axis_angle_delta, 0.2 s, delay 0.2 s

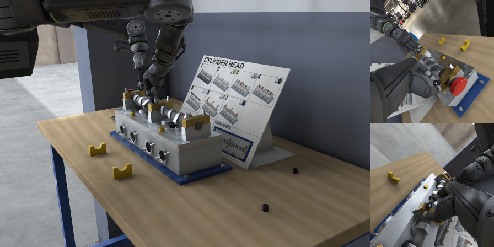R 452 -49 174, 0 -2 -100, -3 100 -2, 12, tips 13 22 105, 13 56 105, 6 36 60, -8 34 54, -18 33 49. L 506 153 175, 0 1 -100, 26 97 1, 7, tips 15 -26 104, 13 -54 105, 5 -37 53, -9 -36 47, -18 -35 43. Base. Camera -41 -1058 442, 49 82 -30, 85 -52 -3

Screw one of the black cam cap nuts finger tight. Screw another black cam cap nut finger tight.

right position: -0.2 0.3 0.2; rotation: 0.03 0.01 1.00 39.5; gripper: 1.1; thumb: 0.0 0.1 0.0; index: 0.0 0.0 0.0; middle: -0.1 0.1 0.2; ring: 0.0 0.0 0.1; little: 0.0 0.0 0.1
left position: -0.1 0.2 -0.1; rotation: -0.01 0.00 1.00 45.9; gripper: 0.9; thumb: -0.1 0.2 0.0; index: 0.0 -0.1 0.0; middle: 0.0 -0.1 0.1; ring: 0.0 0.1 0.0; little: 0.0 0.0 0.1
base: 0.0 0.0 0.0
